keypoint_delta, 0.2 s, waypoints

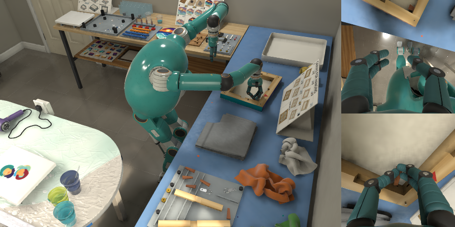R 449 1199 1454, 6 100 -5, 100 -6 4, 0, tips 0 -5 145, 12 6 146, -12 11 148. L 195 975 1589, 1 100 1, -24 1 -97, 40, tips 0 29 146, 12 -28 147, -12 -28 147. Base. Camera 2027, -4 67 74, 100 7 0

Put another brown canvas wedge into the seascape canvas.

R500502499t500504499i500500500m500495498 L500500500499500496501500504t500500500i500500500m500500500
